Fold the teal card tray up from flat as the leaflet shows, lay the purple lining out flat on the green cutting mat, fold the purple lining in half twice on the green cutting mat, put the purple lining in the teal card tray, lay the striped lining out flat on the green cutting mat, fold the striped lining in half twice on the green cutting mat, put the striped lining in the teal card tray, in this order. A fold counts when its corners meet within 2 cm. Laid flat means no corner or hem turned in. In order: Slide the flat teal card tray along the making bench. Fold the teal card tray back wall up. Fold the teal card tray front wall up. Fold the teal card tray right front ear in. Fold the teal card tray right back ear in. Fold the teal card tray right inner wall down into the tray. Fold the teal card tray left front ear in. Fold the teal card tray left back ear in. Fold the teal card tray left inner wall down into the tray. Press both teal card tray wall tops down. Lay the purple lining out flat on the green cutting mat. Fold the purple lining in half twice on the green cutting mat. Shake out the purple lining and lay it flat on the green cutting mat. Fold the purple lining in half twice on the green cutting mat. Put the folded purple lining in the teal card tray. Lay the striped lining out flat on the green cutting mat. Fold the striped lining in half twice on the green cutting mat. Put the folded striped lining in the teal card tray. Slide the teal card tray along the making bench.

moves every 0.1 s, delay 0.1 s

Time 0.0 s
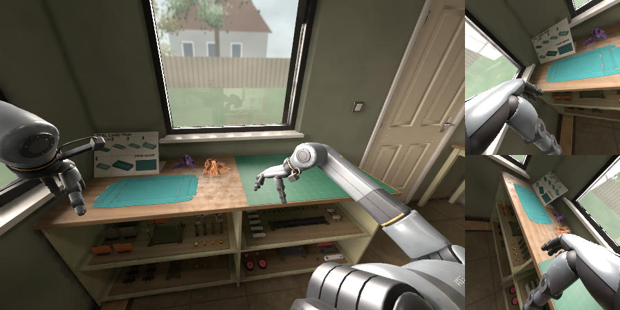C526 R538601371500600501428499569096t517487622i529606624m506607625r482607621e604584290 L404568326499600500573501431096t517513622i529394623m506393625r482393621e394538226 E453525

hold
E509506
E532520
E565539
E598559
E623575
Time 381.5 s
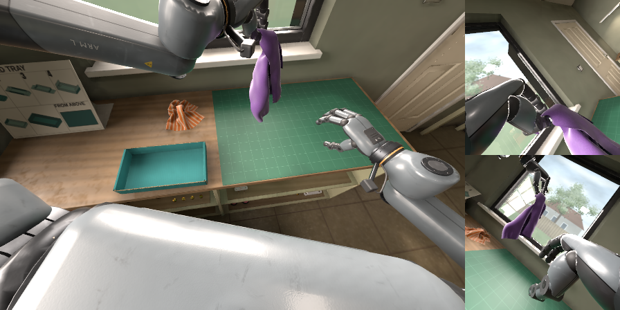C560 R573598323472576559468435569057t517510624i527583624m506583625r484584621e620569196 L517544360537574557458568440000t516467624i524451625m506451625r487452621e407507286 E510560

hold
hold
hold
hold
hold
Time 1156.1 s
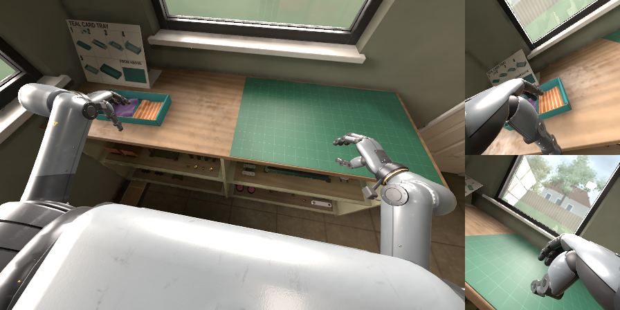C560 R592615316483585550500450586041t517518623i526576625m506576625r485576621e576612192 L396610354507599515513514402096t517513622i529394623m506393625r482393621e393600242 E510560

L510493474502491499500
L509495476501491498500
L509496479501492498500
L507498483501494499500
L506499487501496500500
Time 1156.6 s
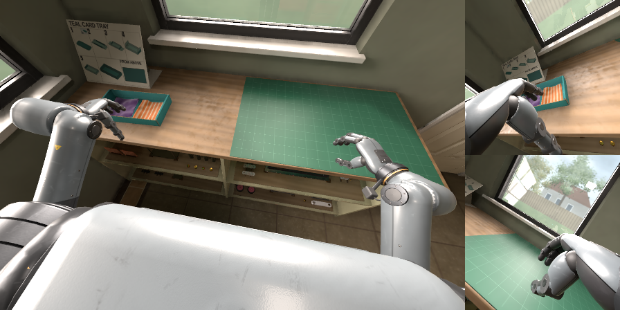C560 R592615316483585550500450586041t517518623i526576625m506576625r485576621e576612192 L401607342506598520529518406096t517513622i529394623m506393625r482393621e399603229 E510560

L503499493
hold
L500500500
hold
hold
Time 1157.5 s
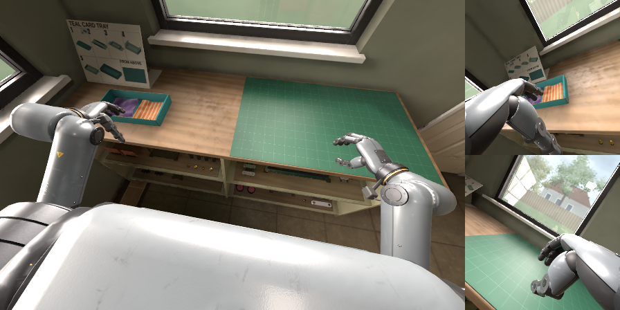C560 R592615316483585550500450586041t517518623i526576625m506576625r485576621e576612192 L402606339506598521531518407096t517513622i529394623m506393625r482393621e401604226 E510560

done
